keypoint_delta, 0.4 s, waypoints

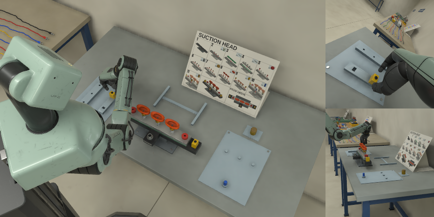R -303 1253 1028, 1 100 -1, -85 1 53, 25, tips 19 26 149, 20 87 150, 8 52 89, -13 49 79. Base. Camera 1326, -3 81 59, 100 4 0

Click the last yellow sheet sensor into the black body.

R499521498495500503507500496t500506500i500495500m500500499r500500499 B500500500
